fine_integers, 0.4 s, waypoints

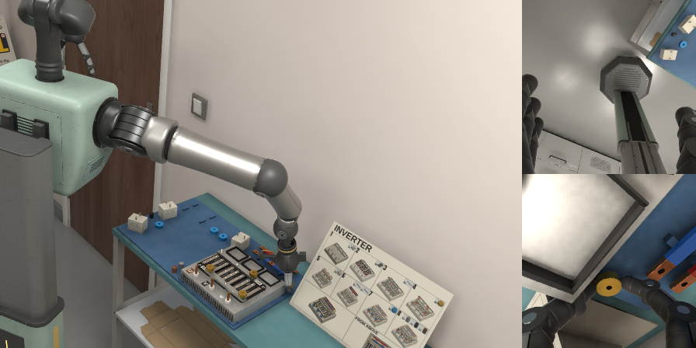R 379 -645 29, 14 -18 -97, 96 27 9, 23, tips 0 -21 145, 23 103 129, 0 19 146, -23 98 133. L 438 209 547, 0 0 -100, 0 -100 0, 126, tips 0 76 145, 23 -74 147, 0 -74 147, -23 -74 147. Base. Camera -1084 -878 1239, 84 22 -49, 33 -93 14
37929,-64508,2901,17722,23147,-823,2257,0,-2090,14464,2303,10258,12913,0,1937,14637,-2303,9792,13325,43784,20879,54692,-31407,-13,32,12610,0,7575,14486,2303,-7408,14653,0,-7408,14653,-2303,-7408,14653,0,0,0

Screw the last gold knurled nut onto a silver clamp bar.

37949,-64532,2948,17723,23135,-816,297,0,174,13517,2303,9614,13447,0,-1355,12986,-2303,9684,13432,43777,20890,54689,-31404,-13,21,12610,0,7575,14486,2303,-7408,14653,0,-7408,14653,-2303,-7408,14653,1,-3,0
